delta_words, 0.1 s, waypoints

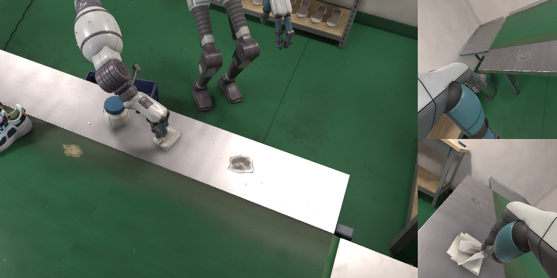R -117 1137 874, 18 98 -12, 81 -21 -55, 0, tips 14 51 153, 26 61 154, 9 56 79. L 259 944 1185, 0 100 0, -37 0 93, 119, tips 22 14 152, 30 -130 154, 6 -130 154. Camera 1997, 3 80 60, 100 -4 0

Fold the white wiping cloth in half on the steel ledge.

R left 8 down 14 away 4 tipaway 1 cw 16 tipright 2t508514496i501491497m500500500 L right 0 tipaway 0
